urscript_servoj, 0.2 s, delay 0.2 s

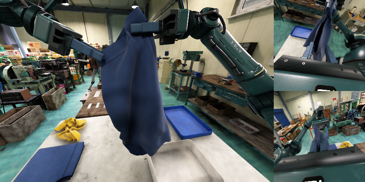R joints 100 45 -53 93 -35 57 -29, 413 -61 670, 0 100 -9, 100 0 0, 6. L joints 129 43 -93 89 -24 64 -39, 422 41 603, 0 -87 -50, -100 0 0, 39. Torso joints 454. Base. Head -10 24. Camera 120 -16 617, 90 -16 -41, -17 -98 0
servoj([1.7465, 0.7847, -0.9291, 1.6271, -0.6147, 0.9989, -0.5129]) # right
rq_move(241) # right
servoj([2.2521, 0.7432, -1.6282, 1.5508, -0.4150, 1.1222, -0.6825]) # left
rq_move(164) # left
set_torso([0.454])
set_base([0.000, 0.000, 0.0000])
set_head([-0.1735, 0.4175])

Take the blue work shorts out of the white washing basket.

servoj([1.7455, 0.7853, -0.9287, 1.6287, -0.6140, 0.9986, -0.5136]) # right
rq_move(244) # right
servoj([2.2726, 0.7531, -1.6484, 1.5496, -0.3960, 1.1307, -0.6945]) # left
set_torso([0.455])
